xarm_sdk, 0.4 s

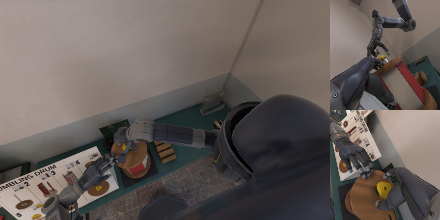R 409 -47 275, 0 -1 -100, 86 50 -1, 71, tips 15 5 124, 24 90 126, 6 92 125, -10 41 64, -22 40 57. L 386 58 194, 14 -79 -59, -10 59 -80, 96, tips 15 12 123, 21 -105 124, 4 -106 125, -12 -107 122, -28 -104 102. Base. Camera 92 -42 887, 50 -34 -79, -56 -83 0
right.set_servo_cartesian([408.9, -46.6, 275.5, -179.4, 0.7, 120.2])
right.set_gripper_position(628)
right.move_thumb(14.9, 4.8, 124.1)
right.move_index(24.2, 89.7, 125.6)
right.move_middle(6.2, 91.8, 125.0)
right.move_ring(-9.8, 40.6, 63.5)
right.move_little(-21.9, 39.6, 57.2)
left.set_servo_cartesian([385.9, 58.3, 193.8, -126.5, 0.4, -170.1])
left.set_gripper_position(850)
left.move_thumb(15.0, 12.3, 123.0)
left.move_index(21.0, -105.2, 124.0)
left.move_middle(3.9, -106.4, 125.1)
left.move_ring(-12.3, -106.7, 121.7)
left.move_little(-28.1, -104.4, 102.2)
base.move(0.0, 0.0, 0.0)

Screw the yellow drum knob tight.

right.set_servo_cartesian([409.0, -48.3, 273.9, -179.1, -0.1, 167.5])
right.set_gripper_position(620)
right.move_thumb(14.9, 4.7, 124.1)
right.move_index(24.2, 89.3, 125.6)
right.move_middle(6.2, 89.5, 125.6)
right.move_ring(-9.8, 40.5, 66.2)
right.move_little(-21.5, 39.6, 58.7)
left.set_servo_cartesian([385.1, 57.4, 186.9, -127.9, 0.0, -170.1])
left.set_gripper_position(782)
left.move_thumb(15.0, 12.0, 123.1)
left.move_index(21.0, -91.0, 127.1)
left.move_middle(4.4, -97.4, 127.1)
left.move_ring(-12.2, -106.6, 121.7)
base.move(0.2, -0.1, 0.0)
